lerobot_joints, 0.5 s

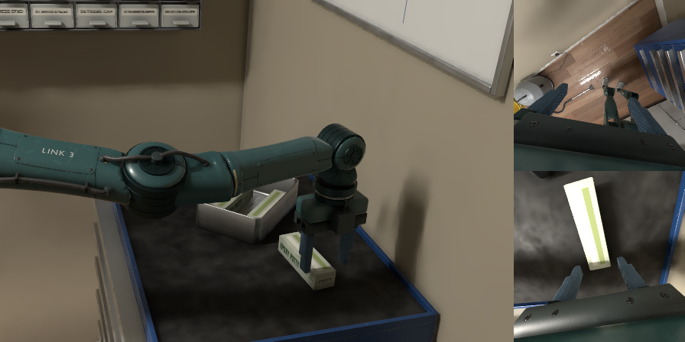R joints 69 61 -47 32 -116 94 -86, 445 -676 1012, 0 0 -100, 79 -61 0, 64. L joints 105 66 -80 108 -76 110 -135, 399 319 1194, 0 0 -100, 0 -100 0, 110. Torso joints 480. Camera -445 -947 1608, 82 38 -43, 45 -89 7
{"right_j1.pos": 68.8, "right_j2.pos": 61.1, "right_j3.pos": -46.9, "right_j4.pos": 31.9, "right_j5.pos": -116.1, "right_j6.pos": 93.8, "right_j7.pos": -86.1, "right_grip.pos": 58, "left_j1.pos": 104.8, "left_j2.pos": 66.0, "left_j3.pos": -80.1, "left_j4.pos": 108.4, "left_j5.pos": -76.2, "left_j6.pos": 110.0, "left_j7.pos": -134.6, "left_grip.pos": 100, "t1.pos": 479.9}

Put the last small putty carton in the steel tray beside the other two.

{"right_j1.pos": 67.4, "right_j2.pos": 60.5, "right_j3.pos": -46.9, "right_j4.pos": 30.8, "right_j5.pos": -115.5, "right_j6.pos": 92.1, "right_j7.pos": -86.5, "right_grip.pos": 58, "left_j1.pos": 104.8, "left_j2.pos": 66.0, "left_j3.pos": -80.1, "left_j4.pos": 108.4, "left_j5.pos": -76.2, "left_j6.pos": 110.0, "left_j7.pos": -134.6, "left_grip.pos": 100, "t1.pos": 479.9}
